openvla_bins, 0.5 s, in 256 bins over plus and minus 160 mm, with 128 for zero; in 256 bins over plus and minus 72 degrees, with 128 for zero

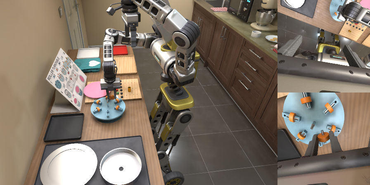R -162 26 1250, 0 79 61, 99 -8 9, 29. L -39 -243 939, 0 80 60, -27 -58 77, 110. Base. Camera 921, 0 -80 -60

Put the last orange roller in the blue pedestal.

111 180 119 128 129 128 56 128 128 128 128 128 128 255 128 128 128
